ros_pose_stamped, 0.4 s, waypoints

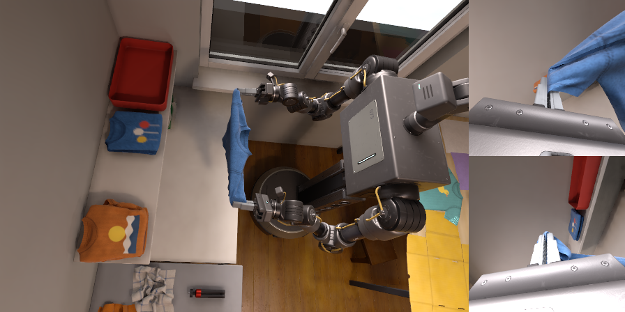R 555 -212 518, 99 10 4, 6 -23 -97, 4. L 548 237 510, 100 -5 4, 0 -66 -75, 3. Base. Camera 677 399 1434, -12 -34 -93, -99 -6 14
right_pose: {position: {x: 0.5547, y: -0.2116, z: 0.5176}, orientation: {x: -0.565, y: 0.404, z: -0.542, w: 0.473}}
right_gripper: {position: 0.0043}
left_pose: {position: {x: 0.5478, y: 0.2369, z: 0.5102}, orientation: {x: -0.624, y: 0.301, z: -0.665, w: 0.280}}
left_gripper: {position: 0.0028}
base: {forward: 0.0000, left: 0.0000, turn_left: 0.000}

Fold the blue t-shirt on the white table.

right_pose: {position: {x: 0.5552, y: -0.2120, z: 0.5146}, orientation: {x: -0.552, y: 0.421, z: -0.529, w: 0.488}}
right_gripper: {position: 0.0061}
left_pose: {position: {x: 0.5458, y: 0.2391, z: 0.5138}, orientation: {x: -0.623, y: 0.309, z: -0.658, w: 0.288}}
left_gripper: {position: 0.0007}
